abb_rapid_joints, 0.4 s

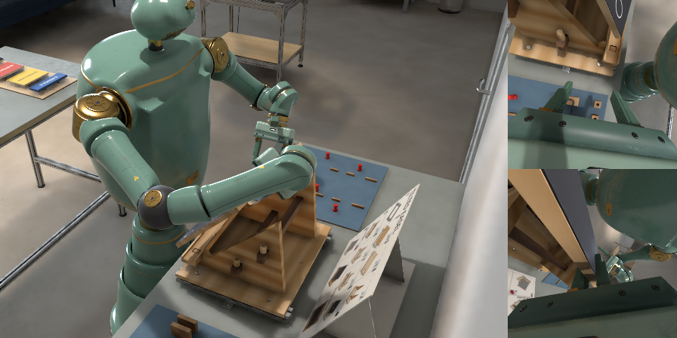R joints 78 27 -56 75 -115 143 -74, 440 -105 304, -58 50 -64, -74 0 68, 12. L joints 16 45 -19 139 111 -116 10, 308 163 143, 4 -50 -87, -100 -8 0, 70. Torso joints 386. Base. Camera 914 -1027 1037, -40 72 -56, 87 49 2
T_ROB_R: MoveAbsJ [78.5,27.1,-55.5,75.2,-114.7,143.3,-74.3], vmax, fine, tool0;
T_ROB_R: g_MoveTo 11.9;
T_ROB_L: MoveAbsJ [16.2,45.0,-18.8,139.4,110.6,-115.5,10.1], vmax, fine, tool0;
T_ROB_L: g_MoveTo 70.4;
Set_torso [386.2];
Set_base [0.0,0.0,0.0];

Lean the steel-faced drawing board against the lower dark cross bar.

T_ROB_R: MoveAbsJ [82.8,17.7,-65.3,59.0,-114.2,145.7,-85.7], vmax, fine, tool0;
T_ROB_R: g_MoveTo 0.0;
T_ROB_L: MoveAbsJ [16.1,45.0,-18.7,139.6,110.5,-115.5,10.2], vmax, fine, tool0;
